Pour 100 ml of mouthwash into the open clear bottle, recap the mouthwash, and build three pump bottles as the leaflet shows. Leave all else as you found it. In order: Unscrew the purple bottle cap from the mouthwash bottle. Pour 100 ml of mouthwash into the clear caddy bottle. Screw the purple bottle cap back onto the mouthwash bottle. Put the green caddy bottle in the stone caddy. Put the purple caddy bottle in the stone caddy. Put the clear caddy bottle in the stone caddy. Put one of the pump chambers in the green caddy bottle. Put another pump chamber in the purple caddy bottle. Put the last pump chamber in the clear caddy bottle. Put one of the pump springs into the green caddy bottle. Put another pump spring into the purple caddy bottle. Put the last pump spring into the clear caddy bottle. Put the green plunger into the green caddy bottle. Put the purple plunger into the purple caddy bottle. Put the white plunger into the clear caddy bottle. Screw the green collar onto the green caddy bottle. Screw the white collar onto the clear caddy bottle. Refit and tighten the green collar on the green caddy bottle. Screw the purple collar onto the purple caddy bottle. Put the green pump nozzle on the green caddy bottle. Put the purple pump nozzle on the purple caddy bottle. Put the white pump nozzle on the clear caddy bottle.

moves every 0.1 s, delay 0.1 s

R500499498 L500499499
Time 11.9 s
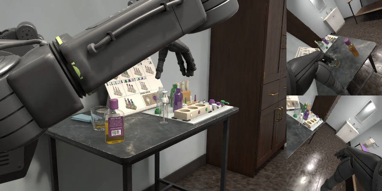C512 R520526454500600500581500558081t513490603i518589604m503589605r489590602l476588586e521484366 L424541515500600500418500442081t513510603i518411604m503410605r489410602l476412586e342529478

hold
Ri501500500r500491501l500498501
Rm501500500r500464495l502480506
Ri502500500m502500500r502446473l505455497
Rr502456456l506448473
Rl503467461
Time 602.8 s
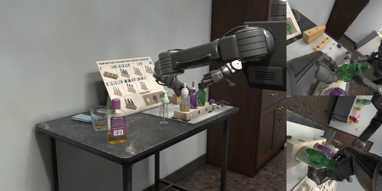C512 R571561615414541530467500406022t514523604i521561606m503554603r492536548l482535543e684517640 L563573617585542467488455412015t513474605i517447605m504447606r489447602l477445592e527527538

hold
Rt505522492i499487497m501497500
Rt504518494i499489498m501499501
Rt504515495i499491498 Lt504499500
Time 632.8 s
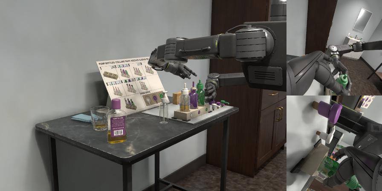C512 R572578616417531454548500412062t512502605i520577605m506576606r491534556l482533550e665551632 L561550621575553460453500412060t512510603i512412604m505464563r491466556l482467550e533515547

hold
hold
hold
hold
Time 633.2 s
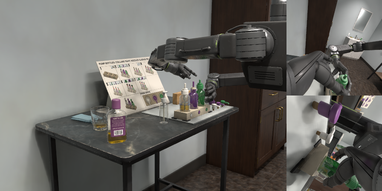C512 R572578616417531454548500412062t512502605i520577605m506576606r491534556l482533550e665551632 L561550621575553460453500412060t512510603i512412604m505464563r491466556l482467550e533515547

hold
hold
hold
hold
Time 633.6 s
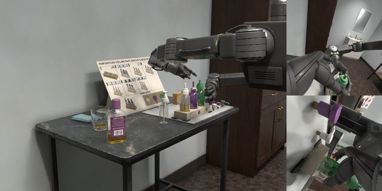C512 R572578616417531454548500412062t512502605i520577605m506576606r491534556l482533550e665551632 L561550621575553460453500412060t512510603i512412604m505464563r491466556l482467550e533515547

hold
hold
hold
hold
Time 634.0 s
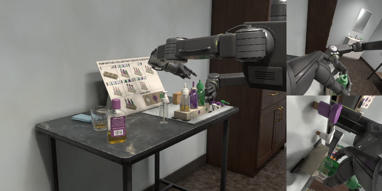C512 R572578616417531454548500412062t512502605i520577605m506576606r491534556l482533550e665551632 L561550621575553460453500412060t512510603i512412604m505464563r491466556l482467550e533515547

Rt500504500i500493501m500495500 Lt500491501i500505501
Rt500510500i500488501m500490500 Lt500485501i500511501
Rt500511500i500488500m500488499 Lt500485501i500512501
Rt500509500i500496500m500495500 Lt500488500i500508499
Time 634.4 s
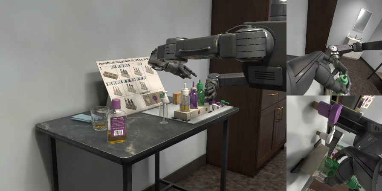C512 R572578616417531454548500412047t512508605i520567606m506568606r491534556l482533550e665551632 L561550621575553460453500412041t512497605i513423606m505464563r491466556l482467550e533515547

Ri500496499m499497499 Lt500495500i500508499
Rt502529494i499485497m499487496r500500498l500500499 Li500499500
Rt505547482i498474493m499476491l500500498 Lt501485499i501512500m500500499r500500499l500500499
Rt507553474i497471491m499473489r500500497 Lt500499500i500502500r500500499l501500500
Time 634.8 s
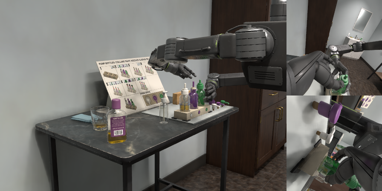C512 R572578616417531454548500412043t512511605i520566605m505566605r491534554l482533549e665551632 L561550621575553460453500412031t513490605i513429606m505464562r491466556l482467550e533515547

Rl501500498 Lt500499500i500503500r500501500
Ri497469490m499472489r500500498l501501498 Li500499500r500500501
Rt505546480i499473492m500475491r500500498 Lm500500501
Rt504539486i500477495m500479494r500500498l500500498
